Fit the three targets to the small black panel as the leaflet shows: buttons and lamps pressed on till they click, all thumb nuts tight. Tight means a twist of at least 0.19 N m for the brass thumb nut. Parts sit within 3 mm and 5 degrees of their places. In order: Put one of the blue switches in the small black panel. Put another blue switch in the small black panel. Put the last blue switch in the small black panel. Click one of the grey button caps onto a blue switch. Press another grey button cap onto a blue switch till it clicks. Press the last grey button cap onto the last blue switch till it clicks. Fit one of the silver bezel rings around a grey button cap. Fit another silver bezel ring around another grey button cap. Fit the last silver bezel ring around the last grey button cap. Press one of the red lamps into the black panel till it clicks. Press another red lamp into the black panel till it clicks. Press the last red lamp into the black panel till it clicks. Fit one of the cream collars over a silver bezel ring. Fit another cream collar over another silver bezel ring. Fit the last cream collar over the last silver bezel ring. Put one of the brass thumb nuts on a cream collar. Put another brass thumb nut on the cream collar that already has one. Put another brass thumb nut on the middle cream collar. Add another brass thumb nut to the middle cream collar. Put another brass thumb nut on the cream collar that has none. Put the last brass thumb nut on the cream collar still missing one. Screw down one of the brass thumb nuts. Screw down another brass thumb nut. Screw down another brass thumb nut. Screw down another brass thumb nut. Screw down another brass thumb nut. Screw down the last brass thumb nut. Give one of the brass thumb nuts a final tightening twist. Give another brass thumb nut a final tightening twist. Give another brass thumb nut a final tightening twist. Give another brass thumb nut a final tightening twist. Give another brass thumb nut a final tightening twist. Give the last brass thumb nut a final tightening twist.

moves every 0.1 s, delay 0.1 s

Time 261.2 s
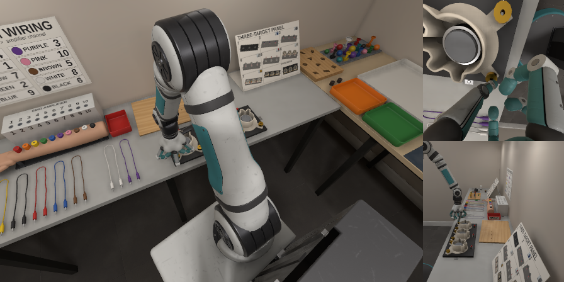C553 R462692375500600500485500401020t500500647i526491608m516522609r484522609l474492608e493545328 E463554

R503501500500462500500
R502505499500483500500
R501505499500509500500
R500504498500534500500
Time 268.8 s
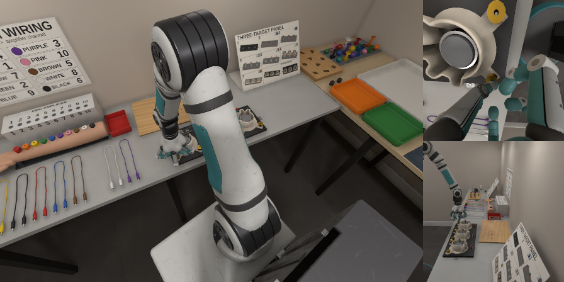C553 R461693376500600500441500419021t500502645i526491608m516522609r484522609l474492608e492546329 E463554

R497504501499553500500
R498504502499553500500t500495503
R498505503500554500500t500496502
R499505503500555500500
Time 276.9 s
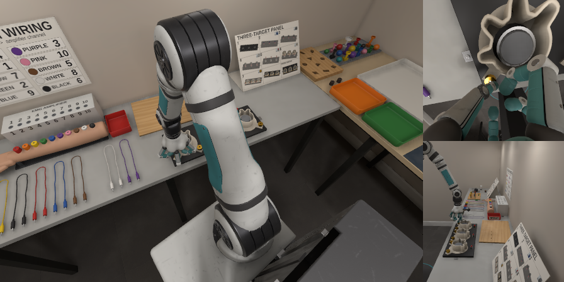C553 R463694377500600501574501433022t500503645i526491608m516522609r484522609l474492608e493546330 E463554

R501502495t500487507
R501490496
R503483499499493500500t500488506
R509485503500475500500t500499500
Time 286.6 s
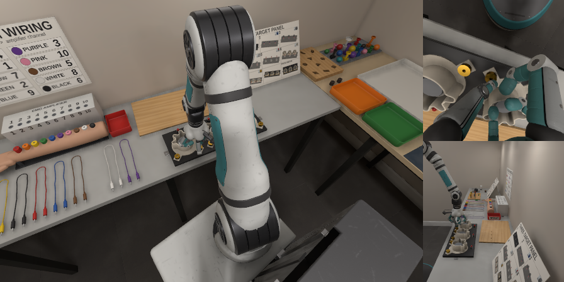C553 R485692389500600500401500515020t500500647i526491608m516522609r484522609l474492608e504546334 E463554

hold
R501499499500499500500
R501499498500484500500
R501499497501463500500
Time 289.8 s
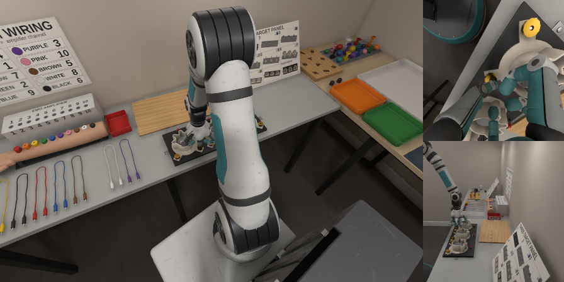C553 R487693391500600500510500599020t500501646i526491608m516522609r484522609l474492608e505546336 E463554

R505504498500555500500
R504504496500555500500t500493504
R504504496500555500500
R503504496499555500500t500492504
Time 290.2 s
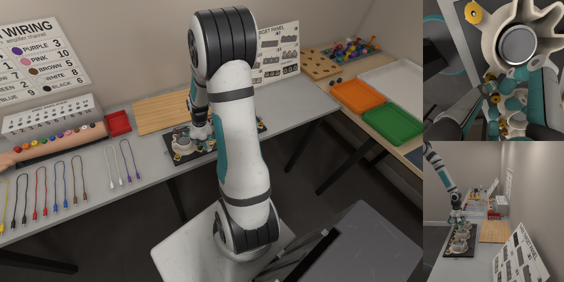C553 R488693391500600500578500562021t500502646i526491608m516522609r484522609l474492608e505546336 E463554

R502504495499554500500
R502504494500553500500t500491504
R501504494500552500500
R500504495499552500500
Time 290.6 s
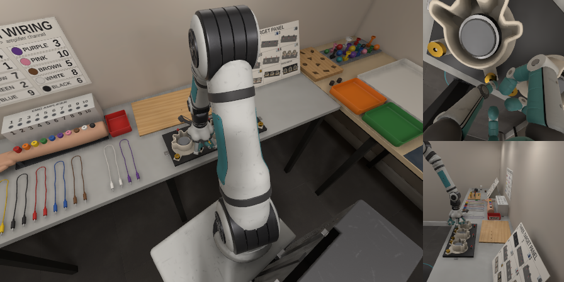C553 R489693389499600501599501488021t500501646i526491608m516522609r484522609l474492608e505545335 E463554

R499504495499552500500t500491505
R498504495500553500500t500490505
R498502496500543500500
R499499497499523500500
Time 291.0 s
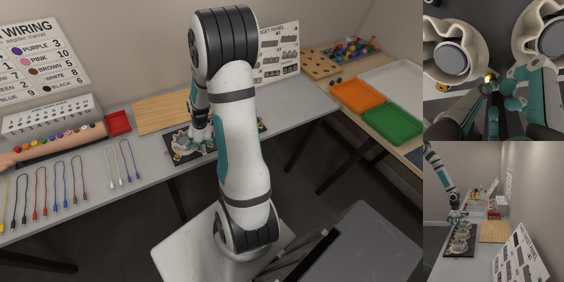C553 R488693388500600501565501424021t500501646i526491608m516522609r484522609l474492608e505545334 E463554

R500498499499497500500t500490505
R501498501500472500500
R502499502500455500500
R502500503500449500500t500497501
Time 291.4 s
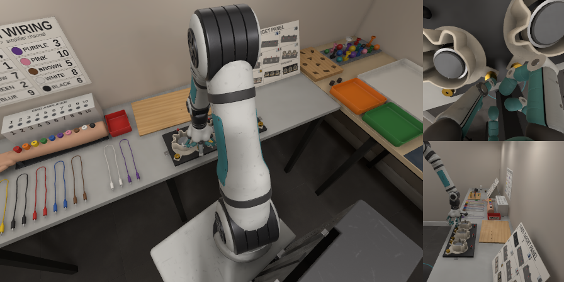C553 R489692388500600500582500443024t500494649i526491608m516522609r484522609l474492608e505545334 E463554

R502501503500449500500
R501501503500449501500t500499500
R501500503500449501500
R500500503501448500500
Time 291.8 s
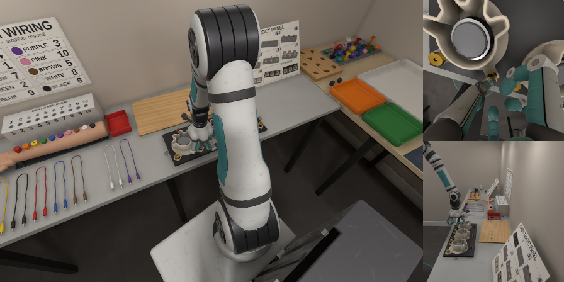C553 R489692389500600499600500507024t500494649i526491608m516522609r484522609l474492608e505545335 E463554

R499500503501447500500t500502500
R498500503500447500500t500503499
R498500502500447500500t500502500
R498500501500451500500t500502499
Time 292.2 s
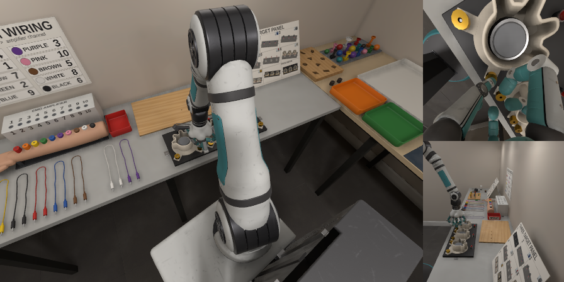C553 R488692391500600500565500576022t500496649i526491608m516522609r484522609l474492608e505546335 E463554

R499500501500471500500t500502499
R500500500500490500500
hold
Rt500502499
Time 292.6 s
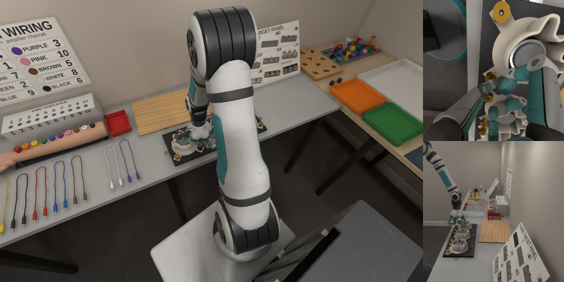C553 R488693391500600500534500594021t500499648i526491608m516522609r484522609l474492608e505546335 E463554

R501499500500496500500
R499499500500476501500t500501499
R498499500500456501500
R497499499500448500500
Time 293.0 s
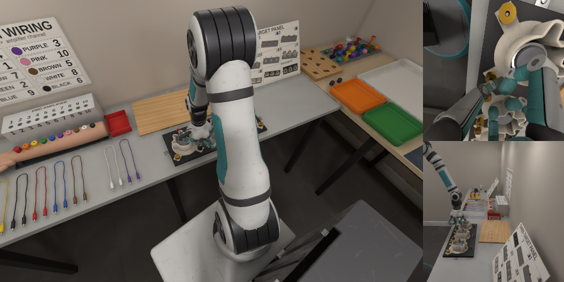C553 R487692391500600500510500599020t500500647i526491608m516522609r484522609l474492608e505546336 E463554

R497499498500447500500
R497500498500447500500
R498500498500446500500
R498499497500446500500
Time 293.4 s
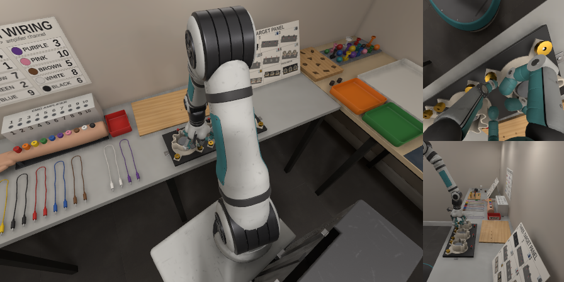C553 R486693390500600500436500577020t500500646i526491608m516522609r484522609l474492608e504546335 E463554

R499499496500447501500
R500499496500447501500
R500499496501446500500
R501499495501446500500
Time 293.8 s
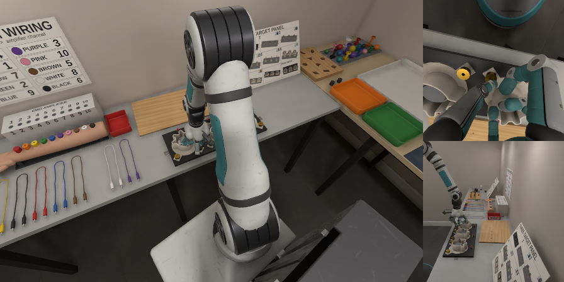C553 R485692389500600500400500497020t500500646i526491608m516522609r484522609l474492608e504546334 E463554

R502500495500448500500
R502500496500449500500
R503499497500449500500
R503499497500448500500
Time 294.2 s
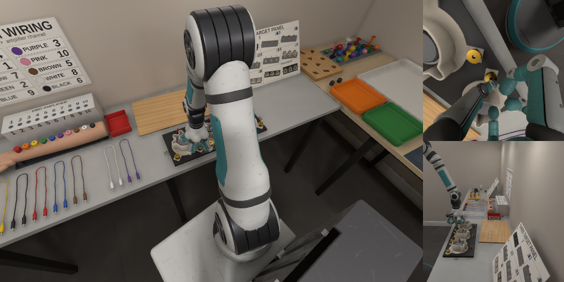C553 R485692388500600500424500435020t500500646i526491608m516522609r484522609l474492608e504545334 E463554

R504499498500448500500
R504500498500449500500
R504501498500456500500
R503503499500474500500
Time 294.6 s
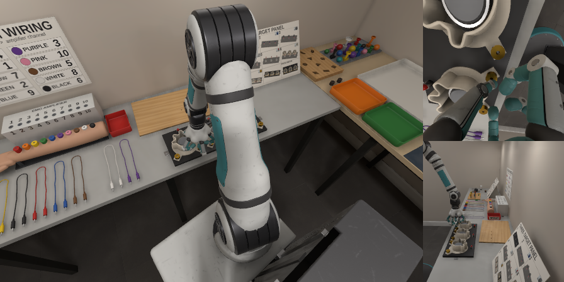C553 R487693387500600500490500401020t500500646i526491608m516522609r484522609l474492608e504545334 E463554

R501504500500498500500
R499504500500525500500
R498504499500544500500
R497503499500551500500t500497502
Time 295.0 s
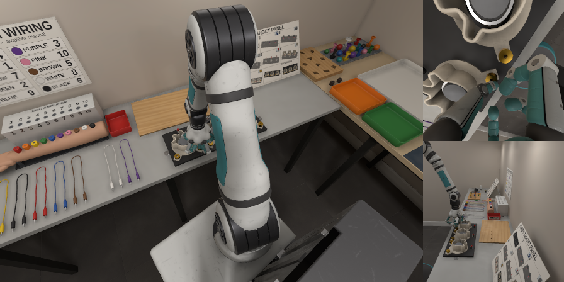C553 R486693388500600500480500402022t500502645i526491608m516522609r484522609l474492608e504545335 E463554

R497503499500552500500
R497503500500553500500t500496503
R497503501500553500500t500495503
R498504502499553501500
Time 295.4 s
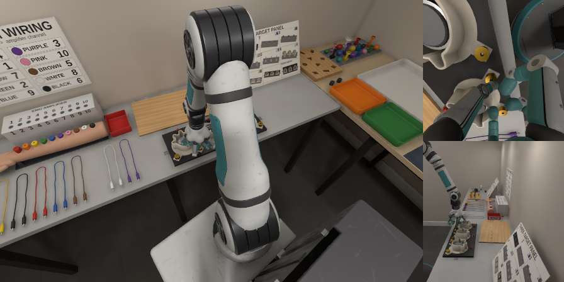C553 R485693388500600500418500443022t500502645i526491608m516522609r484522609l474492608e503546335 E463554

R499504503500553501500
R499504503500554500500t500494503
R500504503500555500500
R501504504499555500500t500493503
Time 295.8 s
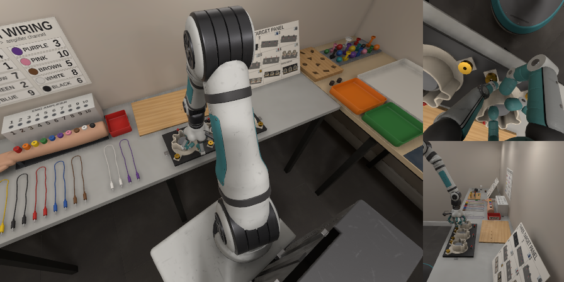C553 R485693390500600500402500518021t500502646i526491608m516522609r484522609l474492608e503546336 E463554

R502504503499555500500
R503504503500555500500t500493504
R503504502500555500500
R504504502500555500500
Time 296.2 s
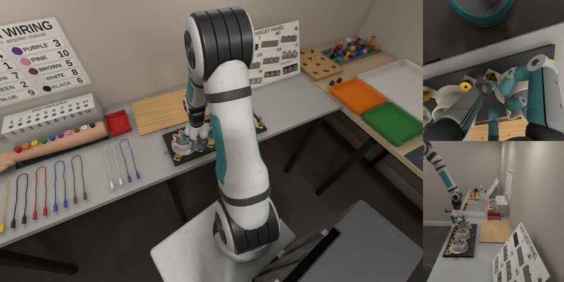C553 R486693391500600500445500583021t500502645i526491608m516522609r484522609l474492608e504547336 E463554

R505504501500555500500t500492504
R505504500500555500500
R505504499500555500500
R505504498500555500500t500492504
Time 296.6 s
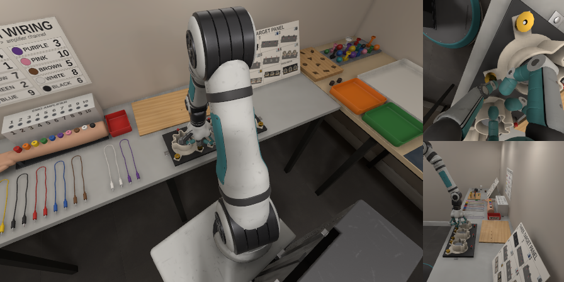C553 R487693391500600500522500598021t500501646i526491608m516522609r484522609l474492608e505546336 E463554

R505504497500555500500t500492504
R504504496499555500500
R503505495499555500500t500491504
R502504495500554500500
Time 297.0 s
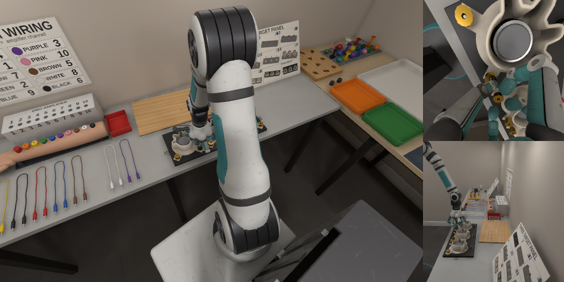C553 R489693390500600500590500543021t500501646i526491608m516522609r484522609l474492608e505546336 E463554

R502504495500553500500
R501504494500553500500t500491505
R500504494499553500500t500492505
R499504495499552500500
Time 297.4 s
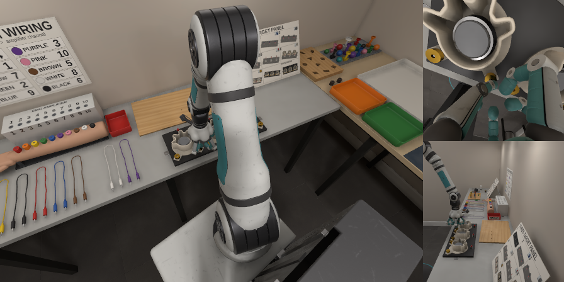C553 R489693389500600501597500477021t500501645i526491608m516522609r484522609l474492608e505546335 E463554

R499504495500552500500t500490505
R498504495500549500500
R499501496499531500500t500489506
R500498498499509500500t500489506
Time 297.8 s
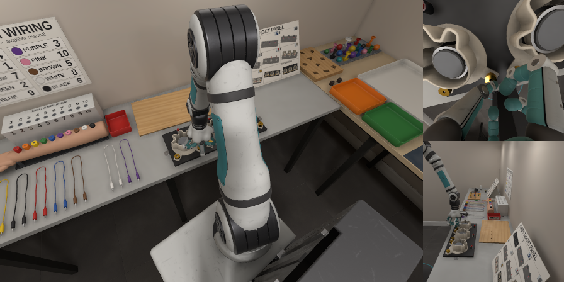C553 R488693388500600500559500419021t500501646i526491608m516522609r484522609l474492608e505545334 E463554

R500498500500482500500t500490505
R501500502500461500500t500490504
R502501502500466500500
R501501501500484501500
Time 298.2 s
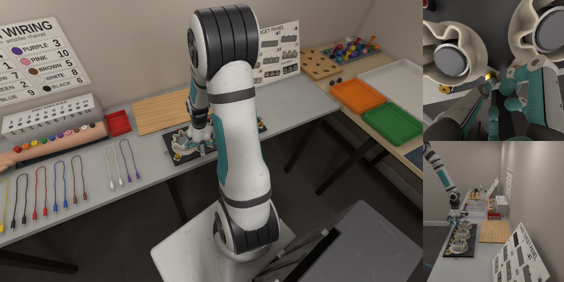C553 R489692388500600500582500442023t500495649i526491608m516522609r484522609l474492608e505545334 E463554

R501501500t500495502
Rt500497501
Rt500498501
R501501501500486500500t500499500
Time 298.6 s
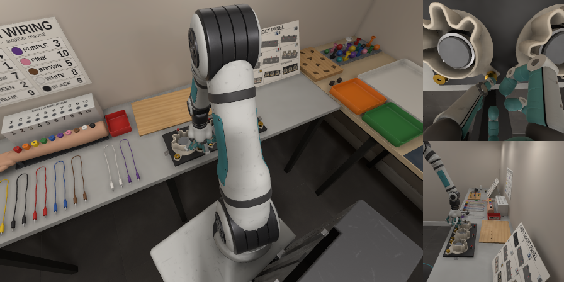C553 R489692388499600500586500449024t500494649i526491608m516522609r484522609l474492608e505545334 E463554

R501501502500465500500t500499500
R501501503501452500500t500501500
R501500503501449500500
R501500503500448500500
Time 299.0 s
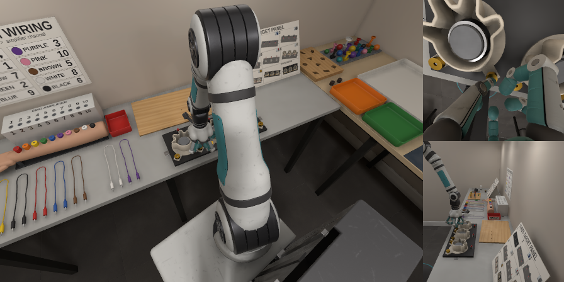C553 R489693389500600500600500499023t500496648i526491608m516522609r484522609l474492608e505545335 E463554

R500500503500448500500t500501499
R499500503500447500500t500502499
R498500503500446500500t500501499
R498500502500446500500t500502499
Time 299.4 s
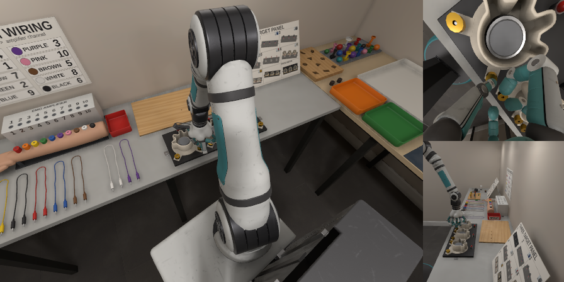C553 R488693390500600500571500570021t500498648i526491608m516522609r484522609l474492608e505546336 E463554

R497499501500447500500t500502499
R497499500500447501500
R497499500500446501500
R497500499501446500500
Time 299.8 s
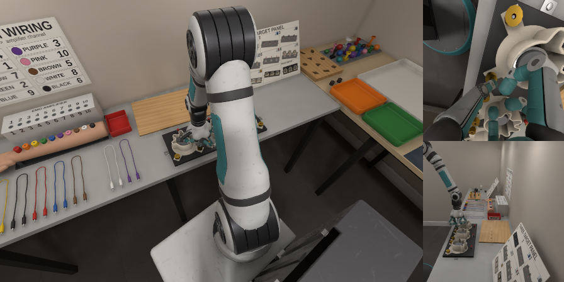C553 R487693391500600499499501600020t500500647i526491608m516522609r484522609l474492608e504546336 E463554

R497500498501447500500
R498499498500447500500
R498499497500446500500
R498499496500446500500
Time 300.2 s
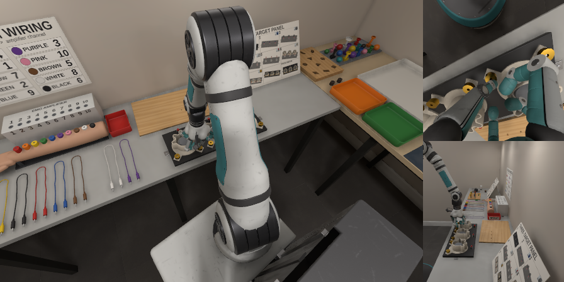C553 R485693390500600500421500561020t500500647i526491608m516522609r484522609l474492608e504546335 E463554

R499499496500447500500
R500499496500447500500
R501500496500447500500
R501502497500462500500
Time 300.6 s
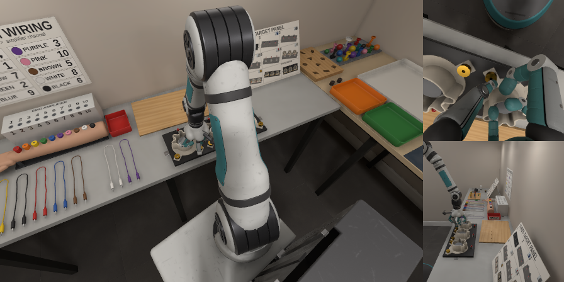C553 R485693389500600500400500496020t500500647i526491608m516522609r484522609l474492608e503546335 E463554

R501504498
R501505500500513500500
R500505501500537500500
R500504502500551500500t500498501
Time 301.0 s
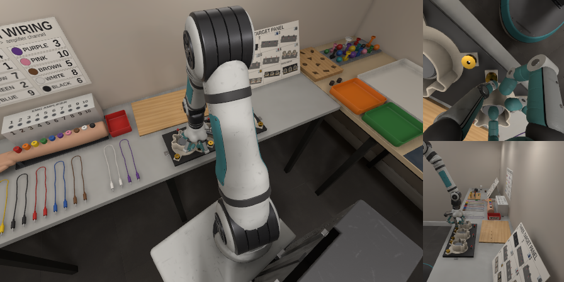C553 R485693389500600500401500488021t500502646i526491608m516522609r484522609l474492608e503546336 E463554

R500504503500555500500t500497501
R501504503500555501500
R502504503500555501500t500496502
R503504503500555500500
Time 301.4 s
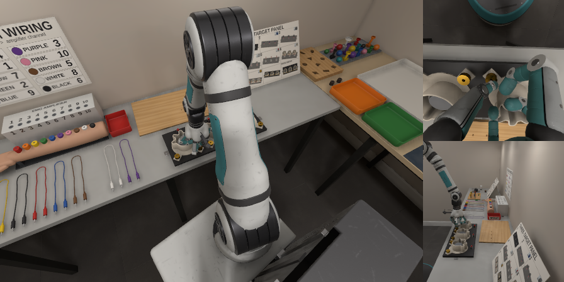C553 R485693390500600500421500562021t500502645i526491608m516522609r484522609l474492608e503547336 E463554

R503503503500555500500
R504503502500555500500
R505504501500555500500t500496503
R505504500500555500500t500495503
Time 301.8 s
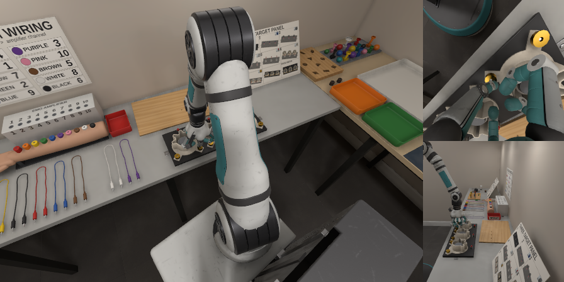C553 R487693391500600500490500599021t500502645i526491608m516522609r484522609l474492608e504547336 E463554

R505503499500555500500
R505504499500555500500t500493503
R505504497500555500500t500493504
R505504496500555500500
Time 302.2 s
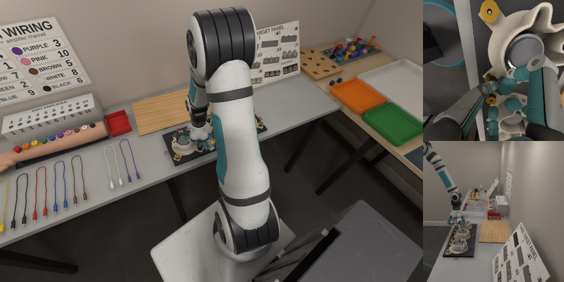C553 R488693391500600500565500576021t500501645i526491608m516522609r484522609l474492608e505546336 E463554

R504504496499555501500
R503504495499554501500t500493504
R502505494499553500500t500492504
R501505494499552499500
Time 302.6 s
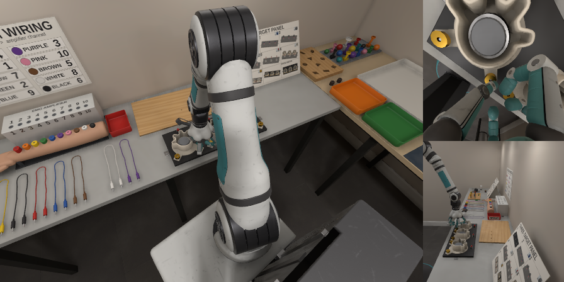C553 R489693390499600500600501508021t500502646i526491608m516522609r484522609l474492608e505546336 E463554

R501506493499552499500
R500506493500553500500t500490505
R499507492499553500500
R498507493499543500500t500489505
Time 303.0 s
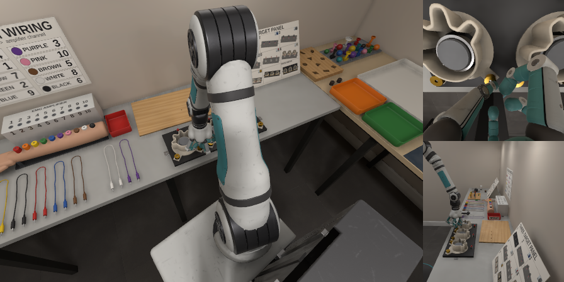C553 R488694389500600501577501436022t500503645i526491608m516522609r484522609l474492608e505546335 E463554

R499507494499523500500t500488506
hold
Rt500487506
Rt500487506
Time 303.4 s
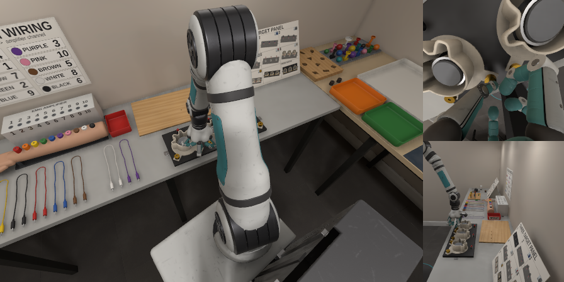C553 R488694388500600501556501417021t500502645i526491608m516522609r484522609l474492608e504546335 E463554

R499501495
R500489496t500488506
R501482499500492500500t500490505
R505484502500474500500t500502500
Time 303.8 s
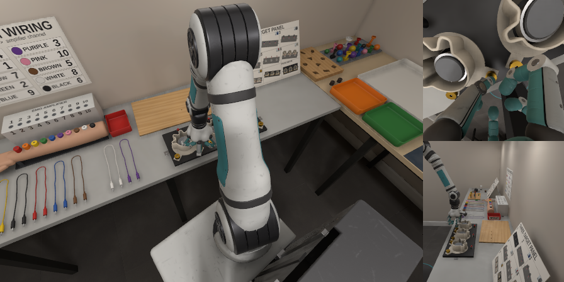C553 R488689388500600500560500420026t500490651i526491608m516522609r484522609l474492608e506543331 E463554

R507491502500459500500t500508497
R506496502500451500500t500509496
R505498501500448500500t500506497
R504499501500447500500t500503498
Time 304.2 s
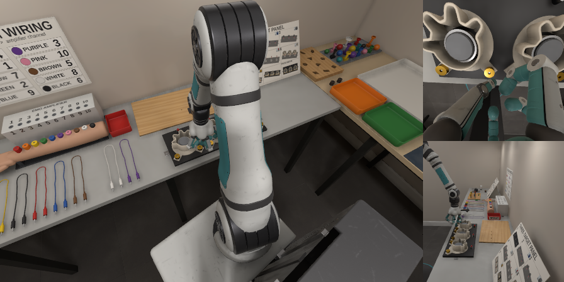C553 R491687388500600500597500476021t500499647i526491608m516522609r484522609l474492608e507542330 E463554

R504499501500447500500
R504499501500447500500
R504499501500447500500
R504499501500447500500
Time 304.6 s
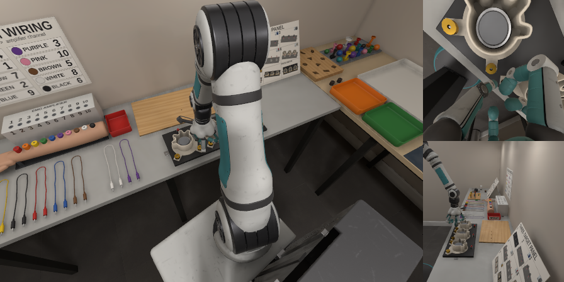C553 R492687389500600500585500552020t500500646i526491608m516522609r484522609l474492608e508542331 E463554

R503499501500447500500
R503499501500447500500
R504500501500447500500
R504500501500448500500
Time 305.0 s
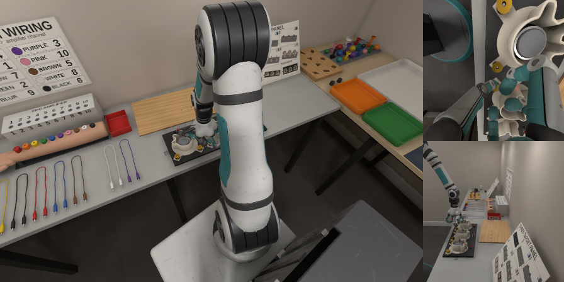C553 R493687390500600500513500599020t500500646i526491608m516522609r484522609l474492608e508543331 E463554

R504499501500448500500
R504499500500447500500
R504499501500447500500
R504499501500447500500
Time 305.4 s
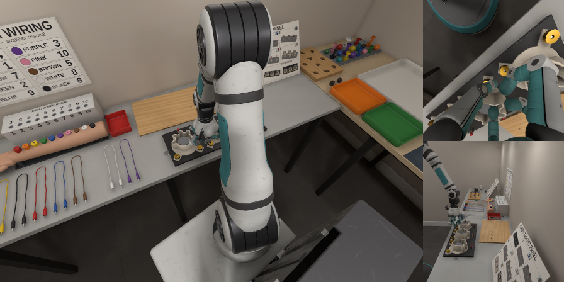C553 R495687391500600500439500579020t500500646i526491608m516522609r484522609l474492608e509543331 E463554

R503500501500447500500
R503500501500447500500
R504499501500447500500
R504499501500447500500
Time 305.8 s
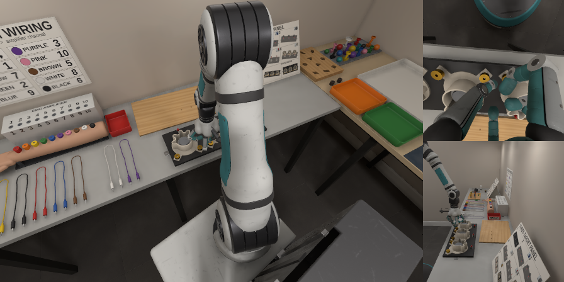C553 R496687391500600499402500521020t500500646i526491608m516522609r484522609l474492608e509543332 E463554

R504499501501447500500
R504500500500447501500
R504500500500448500500
R504500501500448500500
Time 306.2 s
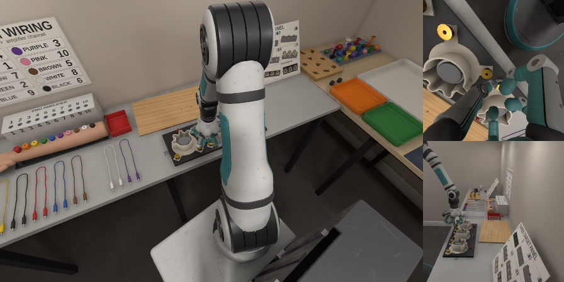C553 R497687392500600500422500438020t500500646i526491608m516522609r484522609l474492608e510543332 E463554

R503500501500447500500
R503500501500449500500
R503500500501455500500
R503502500500465501500
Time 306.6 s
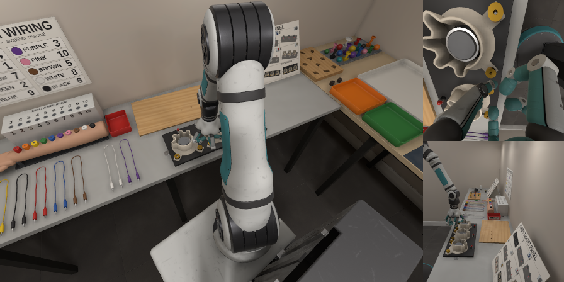C553 R498688392500600500475500403020t500500646i526491608m516522609r484522609l474492608e510543333 E463554

R503507500500481501500
R503511500
R502507499
hold
